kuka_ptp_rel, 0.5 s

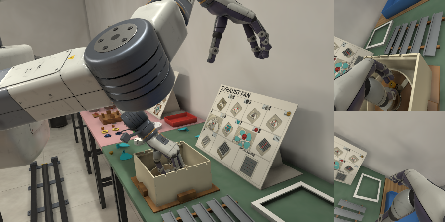R joints 100 29 -66 87 -114 98 -129, 622 -123 1260, 0 0 -100, 100 0 0, 96, tips 15 -12 123, 21 106 124, 4 106 125, -13 107 122, -28 104 102. L joints 66 45 -96 120 29 -57 57, 472 84 865, 5 3 -100, -83 55 -3, 22, tips 15 -28 124, 24 -66 125, 6 -66 125, -10 -40 63, -22 -39 56. Torso joints 731. Base. Camera 353 -762 1346, 14 95 -29, 98 -17 -8

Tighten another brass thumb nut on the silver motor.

R: PTP_REL {A1 0.09, A2 -0.09, A3 0.00, A4 0.07, A5 0.01, A6 0.12, A7 0.12}
L: PTP_REL {A1 -7.50, A2 -18.22, A3 6.98, A4 -7.02, A5 -6.53, A6 -45.54, A7 35.49}
L: GRIP(21.7)
L: SET_ring({ring_x 0.1, ring_y 0.0, ring_z 1.0})
L: SET_little({little_x 0.5, little_y 0.2, little_z 2.5})
